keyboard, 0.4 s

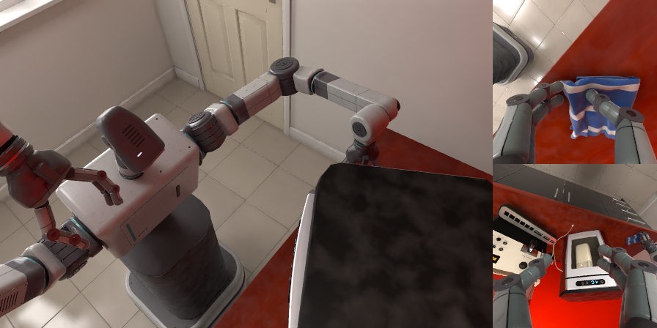R -301 506 300, 47 87 -18, 36 0 93, 69, tips 0 -44 146, 12 43 146, -12 43 147. L 268 933 669, 4 100 0, 100 -4 0, 33, tips 0 25 145, 12 -25 146, -12 -24 146. Camera 1868, -7 78 62, 100 9 0

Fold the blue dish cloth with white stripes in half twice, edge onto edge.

L> d12 w1 x12 thumb 0 -4 0 index 0 3 0 middle 0 4 0
